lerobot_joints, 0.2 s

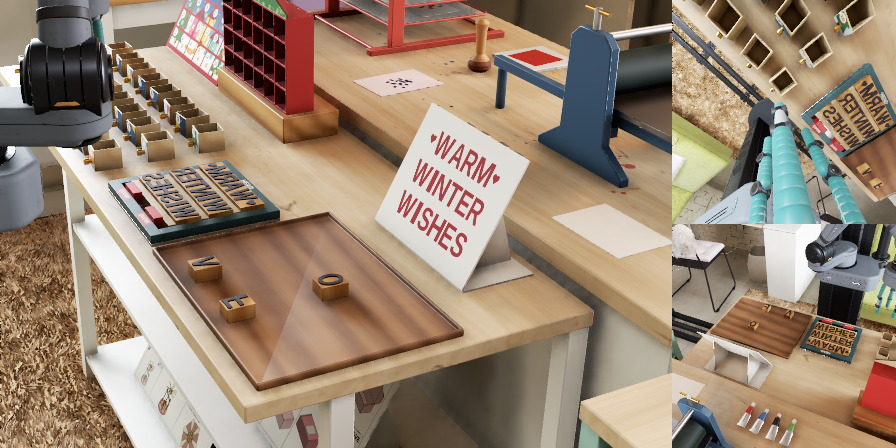R joints 24 -97 21 104 -16 66 -37, 300 265 145, -3 -1 -100, 100 1 -3, 58. Torso joints 730. Base. Camera -115 -1456 766, 41 80 -44, 89 -45 1
{"j1.pos": 24.3, "j2.pos": -96.8, "j3.pos": 20.9, "j4.pos": 103.5, "j5.pos": -16.4, "j6.pos": 66.1, "j7.pos": -36.9, "grip.pos": 46, "t1.pos": 729.9, "forward.pos": 0.0, "left.pos": 0.0, "turn_left.pos": 0.0}

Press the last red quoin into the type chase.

{"j1.pos": 21.0, "j2.pos": -95.0, "j3.pos": 20.8, "j4.pos": 100.0, "j5.pos": -17.8, "j6.pos": 70.3, "j7.pos": -36.7, "grip.pos": 46, "t1.pos": 729.8, "forward.pos": 0.0, "left.pos": 0.0, "turn_left.pos": 0.0}
